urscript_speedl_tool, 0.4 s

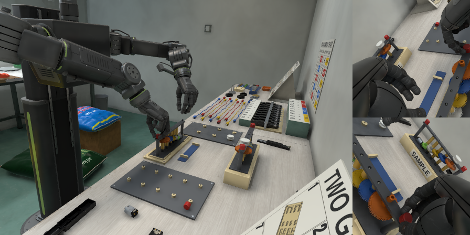R -42 291 667, 0 100 1, 100 0 -6, 6, tips 12 30 104, 20 50 105, 5 48 105, -8 36 47, -18 35 43. L 34 240 790, -12 99 -7, -52 0 85, 18, tips 13 -24 104, 20 -55 106, 5 -55 105, -8 -34 55, -18 -33 50. Base. Camera 377, 2 33 95, 100 -6 0

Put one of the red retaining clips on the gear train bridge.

speedl(in_tool([0.000, 0.000, -0.005, 0.00, 0.00, 0.00]), a=5) # right
rq_move(255) # right
set_thumb([0.000, 0.000, 0.000]) # right
set_index([0.000, 0.000, 0.000]) # right
set_middle([0.000, 0.000, 0.000]) # right
set_ring([0.000, 0.000, 0.000]) # right
set_little([0.000, 0.000, 0.000]) # right
speedl(in_tool([0.000, 0.000, 0.000, 0.00, 0.00, 0.00]), a=5) # left
rq_move(198) # left
set_thumb([0.000, 0.000, 0.000]) # left
set_index([0.000, 0.000, 0.000]) # left
set_middle([0.000, 0.000, 0.000]) # left
set_ring([0.000, 0.000, 0.000]) # left
set_little([0.000, 0.000, 0.000]) # left
set_base([0.000, 0.000, 0.000])
